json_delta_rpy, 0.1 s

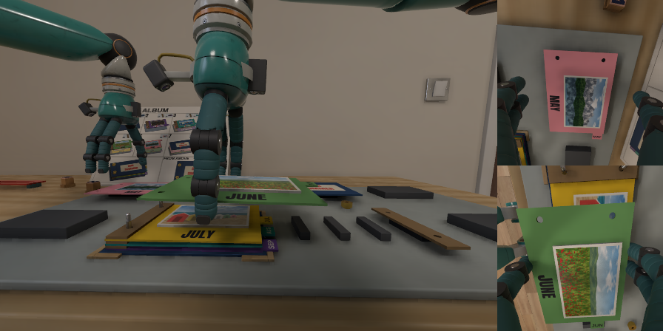R 388 39 75, 4 4 -100, 100 -1 4, 105, tips 0 -63 146, 12 59 146, -12 59 147. L 584 295 83, -1 1 -100, 100 1 -1, 126, tips 0 73 145, 12 -71 147, -12 -71 147. Base. Head 1 6. Camera 187 2 117, 99 2 -10, 2 -100 0

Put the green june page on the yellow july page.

{"right": {"position": {"x": -1.6, "y": 15.1, "z": -3.2}, "rotation": {"roll": 0.1, "pitch": 0.1, "yaw": 0.2}, "grip": 0.71}}
